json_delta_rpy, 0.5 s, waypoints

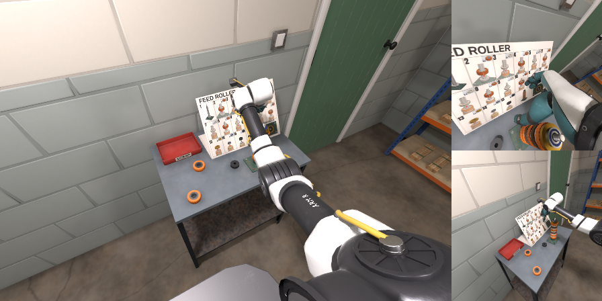R 656 -439 230, 21 18 -96, 64 -77 0, 74, tips 15 2 124, 23 91 125, 6 91 125, -10 40 66, -21 39 60. Base. Head -26 46. Camera 67 -40 753, 61 -30 -73, -45 -90 0

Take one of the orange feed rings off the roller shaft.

{"arm": {"position": {"x": -86.7, "y": -21.0, "z": 21.5}, "rotation": {"roll": 4.4, "pitch": -5.4, "yaw": -0.4}, "thumb": {"thumb_x": 0.0, "thumb_y": 0.1, "thumb_z": 0.0}, "index": {"index_x": 0.0, "index_y": 0.2, "index_z": 0.0}, "middle": {"middle_x": 0.0, "middle_y": 0.2, "middle_z": 0.0}, "ring": {"ring_x": 0.0, "ring_y": 0.1, "ring_z": 0.0}, "little": {"little_x": 0.3, "little_y": -0.1, "little_z": 0.0}}, "base": {"forward": 0.1, "left": -0.2, "turn_left": 0.0}}
